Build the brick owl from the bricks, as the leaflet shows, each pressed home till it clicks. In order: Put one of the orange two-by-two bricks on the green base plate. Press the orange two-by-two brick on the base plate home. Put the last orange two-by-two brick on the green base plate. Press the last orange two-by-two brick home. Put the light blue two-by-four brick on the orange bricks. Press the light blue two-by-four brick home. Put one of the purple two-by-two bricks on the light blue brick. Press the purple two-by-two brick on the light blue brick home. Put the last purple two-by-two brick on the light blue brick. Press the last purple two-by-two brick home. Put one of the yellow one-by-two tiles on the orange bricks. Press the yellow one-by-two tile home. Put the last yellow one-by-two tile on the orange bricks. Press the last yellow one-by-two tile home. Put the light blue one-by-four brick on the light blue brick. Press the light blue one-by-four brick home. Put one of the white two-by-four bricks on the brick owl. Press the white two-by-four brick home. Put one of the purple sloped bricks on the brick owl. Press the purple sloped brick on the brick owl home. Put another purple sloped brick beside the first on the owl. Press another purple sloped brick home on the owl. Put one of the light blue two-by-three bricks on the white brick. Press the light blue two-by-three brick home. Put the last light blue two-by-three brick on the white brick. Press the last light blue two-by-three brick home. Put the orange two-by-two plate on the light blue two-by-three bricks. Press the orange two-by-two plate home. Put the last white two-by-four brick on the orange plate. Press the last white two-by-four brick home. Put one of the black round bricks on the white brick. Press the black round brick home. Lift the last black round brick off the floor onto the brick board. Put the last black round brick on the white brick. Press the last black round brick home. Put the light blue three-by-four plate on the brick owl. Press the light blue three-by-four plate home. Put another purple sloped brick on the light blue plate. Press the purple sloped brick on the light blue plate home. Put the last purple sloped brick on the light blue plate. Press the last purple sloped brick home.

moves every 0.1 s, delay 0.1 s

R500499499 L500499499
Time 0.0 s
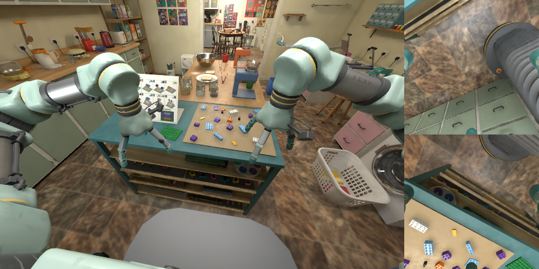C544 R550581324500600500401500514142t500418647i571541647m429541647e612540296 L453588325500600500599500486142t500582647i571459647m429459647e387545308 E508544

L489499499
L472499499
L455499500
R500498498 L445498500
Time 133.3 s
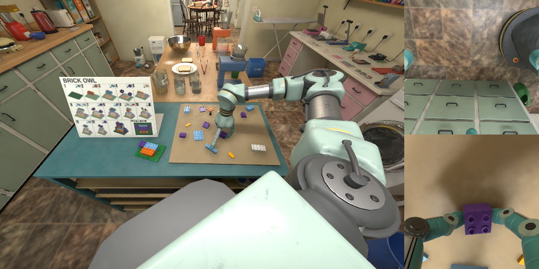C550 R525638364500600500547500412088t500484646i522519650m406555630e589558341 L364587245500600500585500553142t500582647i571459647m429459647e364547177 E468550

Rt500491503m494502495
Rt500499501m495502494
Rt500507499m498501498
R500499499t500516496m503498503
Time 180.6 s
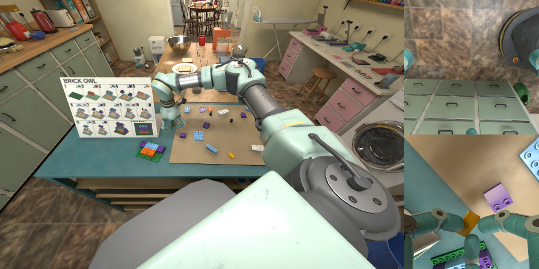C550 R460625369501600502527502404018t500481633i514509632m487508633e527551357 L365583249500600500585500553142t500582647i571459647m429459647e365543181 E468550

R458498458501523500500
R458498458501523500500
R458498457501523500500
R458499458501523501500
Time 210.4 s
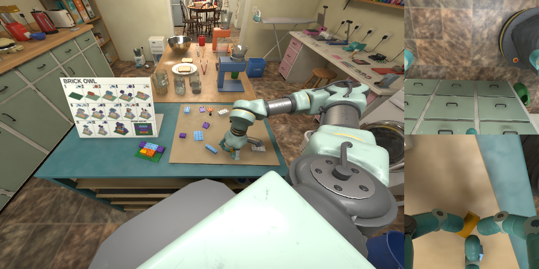C550 R535631333501600500420501441017t500481633i512509632m487508631e604559332 L366585245500600500585500553142t500582647i571459647m429459647e365545177 E468550

Rt500501499
Rm499500500
hold
Rt500501500i501500500
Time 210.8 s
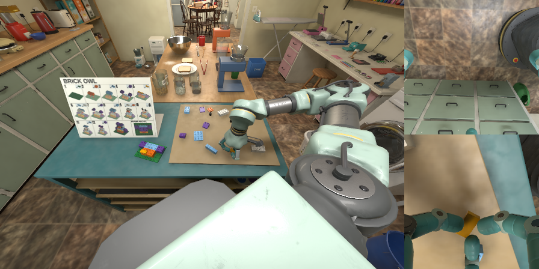C550 R535631333501600500420501441018t500481633i513509632m486509632e604559332 L366585245500600500585500553142t500582647i571459647m429459647e365545177 E468550

hold
hold
hold
hold
hold
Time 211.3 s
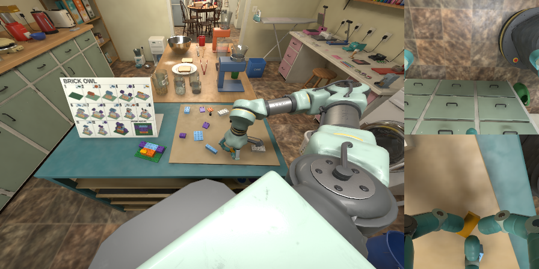C550 R535631333501600500420501441018t500482633i514509632m486509632e604559332 L366585245500600500585500553142t500582647i571459647m429459647e365545177 E468550

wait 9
R496493500e495495505
R491489499500499500500
R481488499500496500500
R471491499500494500500
R460495499501492500500
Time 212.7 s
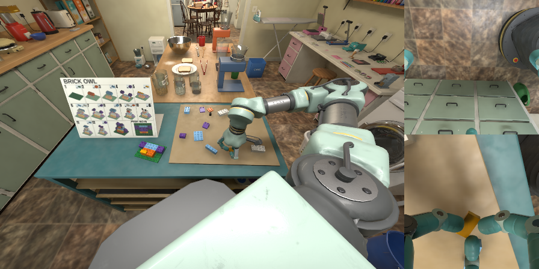C550 R531629333501600500421501439018t500482633i514509632m486509632e599558335 L366585245500600500585500553142t500582647i571459647m429459647e365545177 E468550

R452497499501491500500
R446498499501490499500
R444498499501489499500e436503531
R443498499501489499500
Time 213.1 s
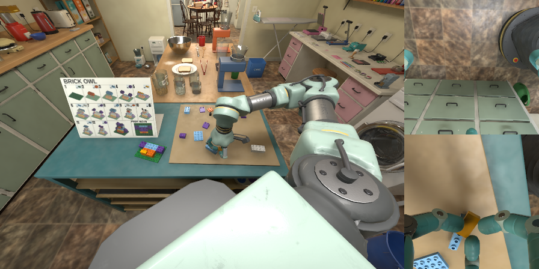C550 R516628334501600501427502432018t500482633i514509632m486509632e582560345 L366585245500600500585500553142t500582647i571459647m429459647e365545177 E468550

R443499499502489500500
R443499498501489500500
R443499499502489500500
R443500499501489500500
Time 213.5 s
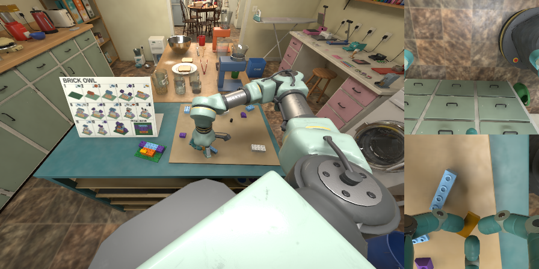C550 R499627333502600502436503423018t500482633i514509632m486509632e562560352 L366584245500600500585500553142t500582647i571459647m429459647e366544177 E468550

R443500499501489500500
R443499498501489500500
R443499498501489500500
R443499499502489499500
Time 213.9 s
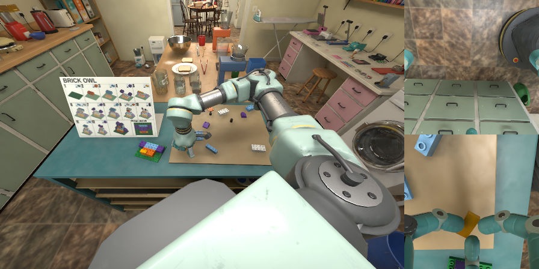C550 R480628333502600504446504416018t500482633i514509632m486509632e543560353 L366584245500600500585500553142t500582647i571459647m429459647e366544177 E468550

R443499500502489499500
R443498500502489500500
R443498500501489500500
R444498499501489500500
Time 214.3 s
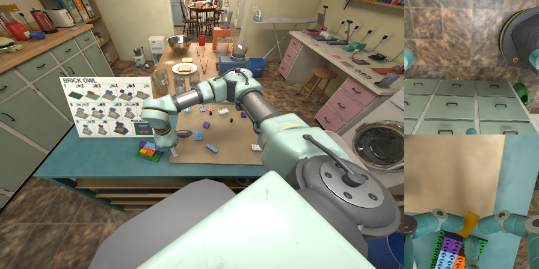C550 R462628334503600506456506410018t500482633i514509632m486509632e525559351 L366584245500600500585500553142t500582647i571459647m429459647e366544177 E468550

R446499498501489500500
R452502498501490500500
R461505499501491500500
R474510500
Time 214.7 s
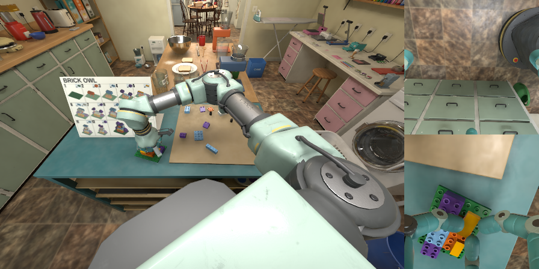C550 R445628333503600506467507406018t500482633i514509632m486509632e510558346 L366584245500600500585500553142t500582647i571459647m429459647e366544177 E468550

R486514500
R494512500
hold
hold
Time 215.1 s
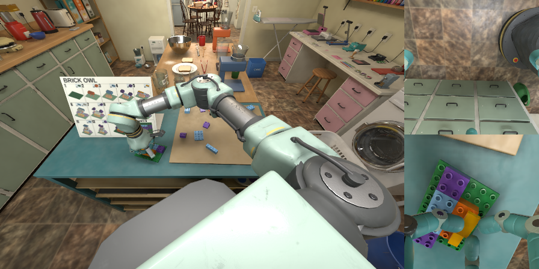C550 R440632334503600507470508405018t500482633i514509632m486509632e506561345 L366584245500600500585500553142t500582647i571459647m429459647e366544177 E468550

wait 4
R502498499
hold
R503498500
R502498500
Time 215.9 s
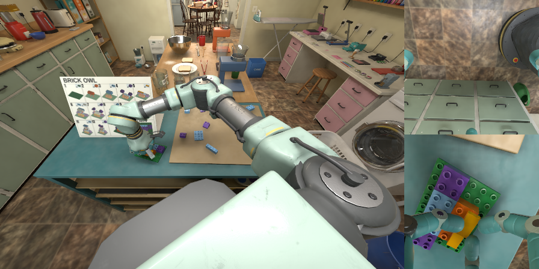C550 R440632333503600507470508405018t500482633i514509632m486509632e506561344 L366584245500600500585500553142t500582647i571459647m429459647e366544177 E468550

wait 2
R501500499
R501501499500499500500
R500502500
R500502500
R499502500
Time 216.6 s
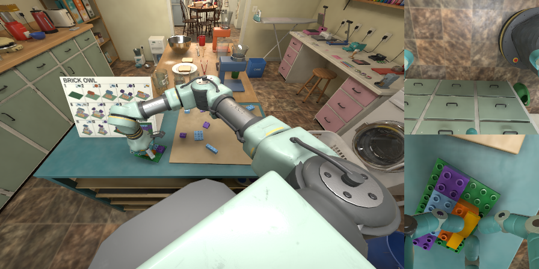C550 R440633334503600507471508405018t500482633i514509632m486509632e506561344 L366584245500600500585500553142t500582647i571459647m429459647e366544177 E468550

hold
hold
hold
hold
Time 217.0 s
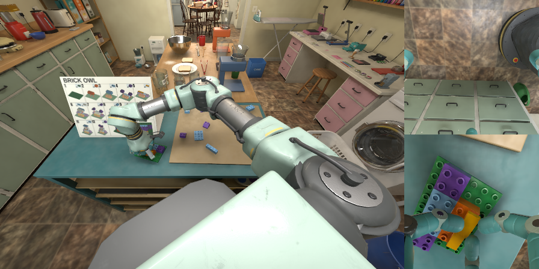C550 R439634334503600507471508405018t500482633i514509632m486509632e505562344 L366584245500600500585500553142t500582647i571459647m429459647e366544177 E468550

R501500500499500500500
R501501500
hold
R501501499
R501501499
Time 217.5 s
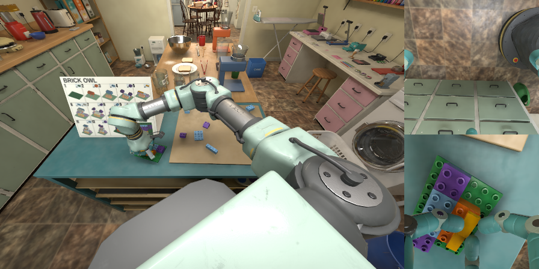C550 R439634334503600506471507404018t500482633i514509632m486509632e505562344 L366584245500600500585500553142t500582647i571459647m429459647e366544177 E468550

R502501499
hold
R502500500
hold
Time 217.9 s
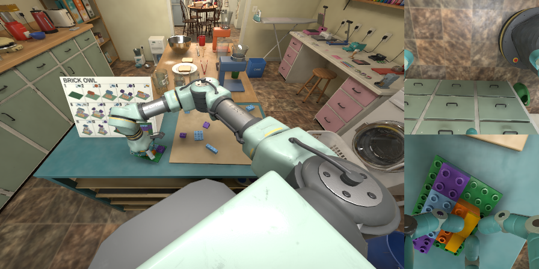C550 R439635334503600506471507405018t500482633i514509632m486509632e505563344 L366584245500600500585500553142t500582647i571459647m429459647e366544177 E468550

hold
hold
Ri501500501m499500501
Rt500498500i504501501m496501501
Rt500495500i506503501m494503501
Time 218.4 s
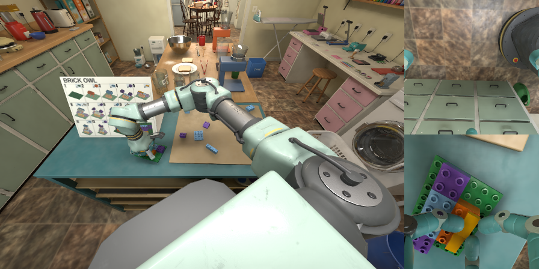C550 R439635334503600506471507405019t500482633i514509632m486509632e505563344 L366584245500600500585500553142t500582647i571459647m429459647e366544177 E468550

Rt500494500i506503500m494503500
hold
hold
hold
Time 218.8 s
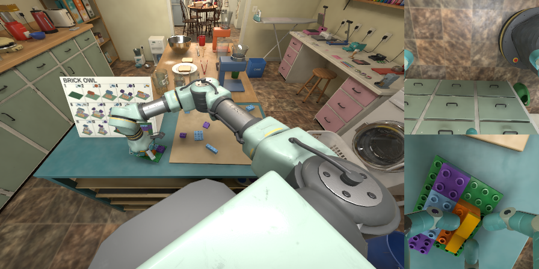C550 R439635334503600506471507405032t500476633i521512632m479512633e505563344 L366584245500600500585500553142t500582647i571459647m429459647e366544177 E468550

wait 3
R501496499
R501493499
R501489499
R502487500499500500500
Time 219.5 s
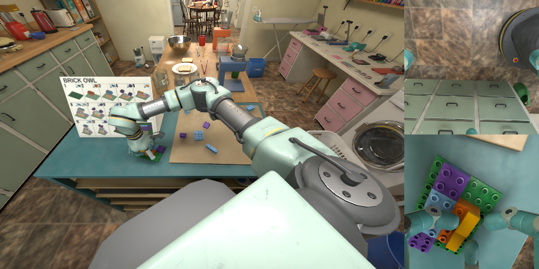C550 R439634333503600506471507405033t500475633i521512633m479512633e505562344 L366584245500600500585500553142t500582647i571459647m429459647e366544177 E468550

R503485503497500502500
R503484505494500503500
R504486507494500503500
R503488506
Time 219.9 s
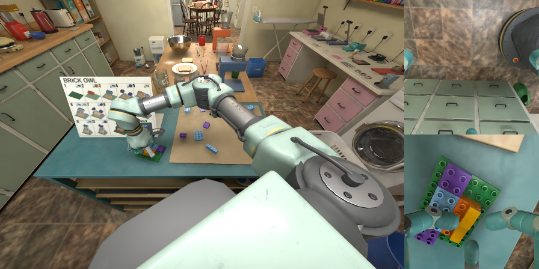C550 R439629335501600502471502404033t500475633i521512633m479512633e508560345 L366584245500600500585500553142t500582647i571459647m429459647e366544177 E468550

R503492504
R502495502
hold
hold
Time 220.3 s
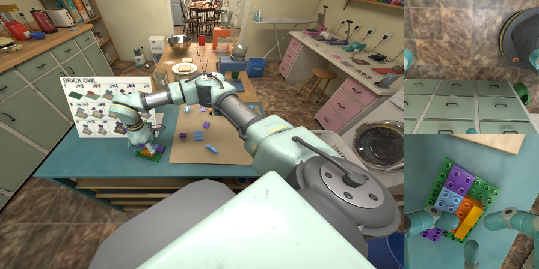C550 R438626340500600500471500404033t500475633i521512633m479512633e508557350 L365583249500600500585500553142t500582647i571459647m429459647e365543181 E468550

hold
Ri501500500
Rt500493506i506503506m494504506
Rt500477513i521512514m479512514
Rt500457515i534520515m466519515
Rt500458508i538522508m462522508
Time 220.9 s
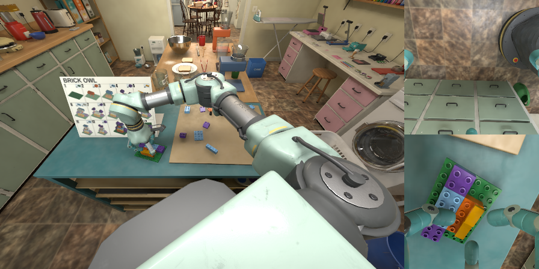C550 R440628336500600500471500404064t500459644i534520644m466520644e509559346 L366584245500600500585500553142t500582647i571459647m429459647e366544177 E468550

Rt500469500i526515501m474515501
Rt500484497i517510497m483510497
hold
Rt500497499
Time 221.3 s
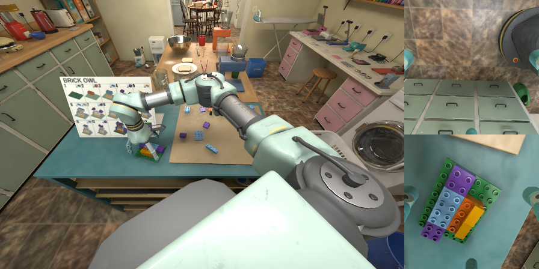C550 R440628336500600500471500404142t500420647i568540647m432539647e509559346 L366584245500600500585500553142t500582647i571459647m429459647e366544177 E468550

hold
Rt500505500i496498500m504498500
Rt500506500
Rt500505500i496498500m504498500
Rt500503500i496498500m504498500
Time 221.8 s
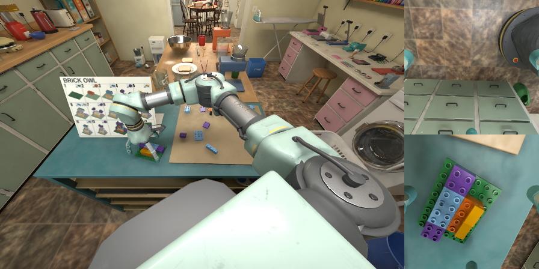C550 R440628336500600500471500404138t500423647i567539647m433539647e509559346 L366584245500600500585500553142t500582647i571459647m429459647e366544177 E468550

Rt500503500i496498500m504498500
Ri496498500m504498500
Rt500503500i497498500m503498500
Rt500503500i497498500m503498500
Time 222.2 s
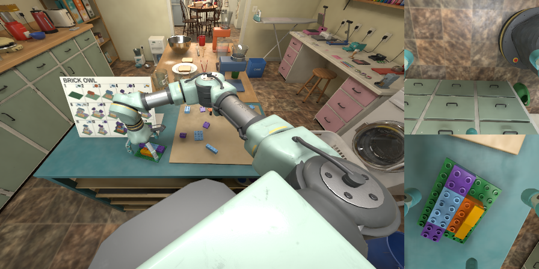C550 R440628336500600500471500404127t500427647i561536647m439536647e509559346 L366584245500600500585500553142t500582647i571459647m429459647e366544177 E468550

Rt500503500i497498500m503498500
Rt500503500i497498500m503498500
Rt500503500i497498500m503498500
Rt500503500i497498500m503498500
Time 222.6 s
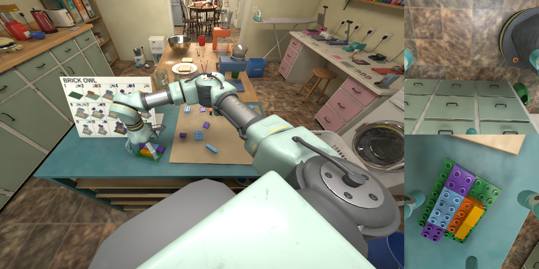C550 R440628336500600500471500404118t500432647i558534647m442533647e509559346 L366584245500600500585500553142t500582647i571459647m429459647e366544177 E468550

Rt500503500i497498500m504498500
Rt500503500i496498500m504498500
Rt500503500i496498500m504498500
Rt500503500i496498500m504498500
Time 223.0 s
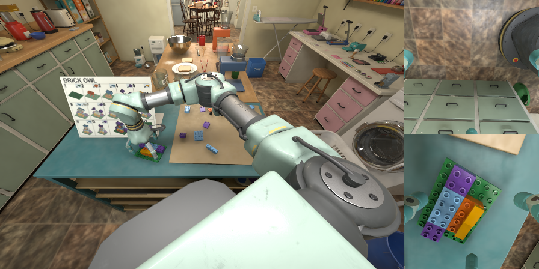C550 R440628336500600500471500404109t500436647i554531647m447531647e509559346 L366584245500600500585500553142t500582647i571459647m429459647e366544177 E468550

Rt500503500i496498500m504498500
Rt500503500i496498500m504498500
Rt500504500i496498500m504497500
Rt500504500i496497500m504497500
